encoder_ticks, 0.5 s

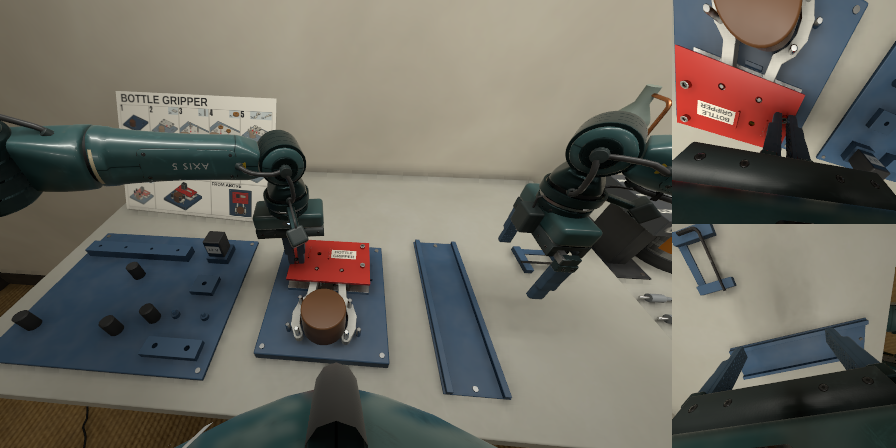R joints 95 69 -91 115 -87 93 -39, 400 -310 936, 0 0 -100, -100 9 0, 110. L joints 98 27 -103 99 -85 80 75, 448 77 894, 0 0 -100, -7 100 -1, 8. Torso joints 345. Base. Head 0 42. Camera 113 0 1280, 74 0 -67, 0 -100 0
3126,2836,1014,3358,1060,3102,1607,110,3158,2353,880,3177,1083,2953,2901,8,345,0,0,2048,2049,2526

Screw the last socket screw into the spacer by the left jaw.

3127,2835,1015,3358,1061,3103,1607,110,3138,2356,904,3176,1068,2972,2143,0,344,0,0,2048,2047,2526
